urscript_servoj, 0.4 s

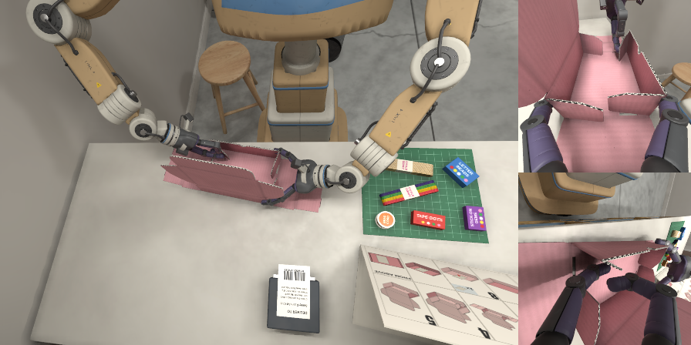R joints 73 58 -115 95 -25 20 41, 346 -239 834, 4 66 -75, 5 75 66, 0, tips 0 1 146, 0 11 108. L joints 62 2 -112 42 -8 44 144, 413 -75 844, -13 -88 -45, -99 15 0, 126, tips 0 80 141, 0 -78 142. Torso joints 551. Base. Camera 659 20 1573, -33 -16 -93, -8 99 -15
servoj([1.2813, 1.0043, -2.0020, 1.6621, -0.4357, 0.3463, 0.7164]) # right
rq_move(255) # right
set_thumb([0.000, 0.001, 0.146]) # right
set_index([0.000, 0.011, 0.108]) # right
servoj([1.0903, 0.0408, -1.9504, 0.7269, -0.1384, 0.7766, 2.5091]) # left
rq_move(0) # left
set_thumb([0.000, 0.080, 0.141]) # left
set_index([0.000, -0.078, 0.142]) # left
set_torso([0.551])
set_base([0.000, 0.000, 0.0000])

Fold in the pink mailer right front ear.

servoj([1.2652, 1.0263, -1.9960, 1.7469, -0.4249, 0.2778, 0.7303]) # right
set_thumb([0.000, 0.000, 0.146]) # right
set_index([0.000, 0.011, 0.109]) # right
servoj([1.0779, 0.0273, -1.9535, 0.7042, -0.1364, 0.7839, 2.5068]) # left
set_thumb([0.000, 0.055, 0.149]) # left
set_index([0.000, -0.039, 0.150]) # left
